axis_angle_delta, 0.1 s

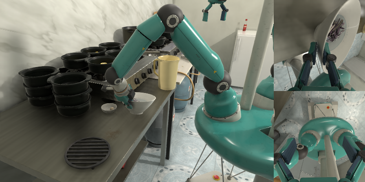R 299 56 463, 0 0 -100, 0 -100 0, 96. L 258 512 105, 41 -40 -82, 57 -58 57, 12. Camera -548 777 566, 85 -32 -42, -35 -94 0

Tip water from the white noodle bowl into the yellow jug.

right position: 0.0 -0.1 0.0
left position: -0.1 -0.1 0.7; rotation: -0.74 -0.68 0.00 2.2; gripper: 0.0
